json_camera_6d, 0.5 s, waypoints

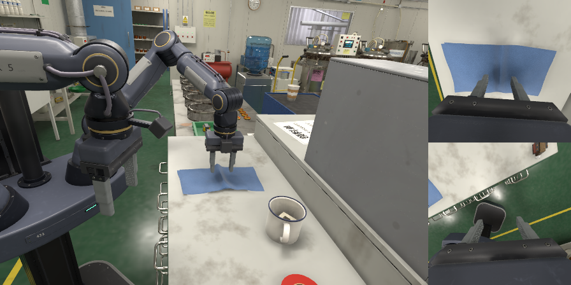R -171 92 438, -6 90 43, -17 42 -89, 75. L 25 81 774, -5 90 44, 99 -2 16, 50. Camera 456, 6 -90 -43
{"right": {"position": [-0.171, 0.092, 0.438], "rotation": [0.983, 0.131, -0.129, -0.173, 0.418, -0.892], "gripper": 0.075}, "left": {"position": [0.025, 0.081, 0.774], "rotation": [-0.147, -0.439, 0.886, 0.988, -0.015, 0.156], "gripper": 0.050}}

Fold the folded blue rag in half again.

{"right": {"position": [-0.171, 0.092, 0.439], "rotation": [0.983, 0.131, -0.129, -0.173, 0.418, -0.892], "gripper": 0.075}, "left": {"position": [0.023, 0.110, 0.793], "rotation": [-0.147, -0.439, 0.887, 0.987, -0.006, 0.160], "gripper": 0.050}}
